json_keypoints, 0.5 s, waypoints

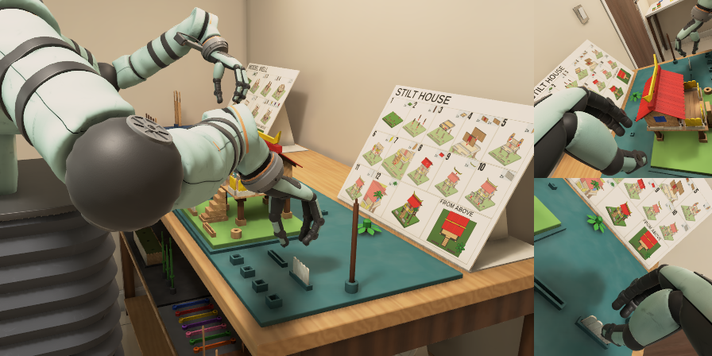R 413 -262 81, 5 0 -100, 100 -3 5, 19, tips 13 24 104, 17 55 105, 3 55 105. L 468 176 241, -18 -26 -95, -61 78 -10, 30, tips 12 -18 105, 18 -61 105, 4 -60 106. Base. Camera 77 -902 388, 40 87 -28, 91 -41 0
{"right": {"points": [407.5, -261.8, 200.5, 394.2, -261.5, 79.7, 432.7, -262.7, 81.7], "thumb": [12.9, 23.6, 104.3], "index": [17.5, 54.7, 105.5], "middle": [3.3, 54.9, 105.3]}, "left": {"points": [489.2, 207.9, 354.9, 452.7, 195.9, 238.5, 483.2, 156.9, 243.6], "thumb": [12.5, -18.1, 104.8], "index": [18.2, -60.7, 105.2], "middle": [3.9, -60.2, 105.7]}, "base": [0.0, 0.0, 0.000]}

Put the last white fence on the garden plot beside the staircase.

{"right": {"points": [413.0, -275.4, 165.5, 399.4, -275.2, 44.7, 438.7, -276.1, 46.6], "thumb": [13.1, 23.4, 104.4], "index": [17.4, 54.8, 105.5], "middle": [3.3, 55.3, 105.2]}, "left": {"points": [489.4, 208.1, 354.8, 452.8, 196.0, 238.4, 483.4, 156.9, 243.5], "thumb": [12.7, -18.6, 104.9], "index": [18.1, -60.3, 105.2], "middle": [3.9, -60.2, 105.6]}, "base": [0.0, 0.1, 0.000]}
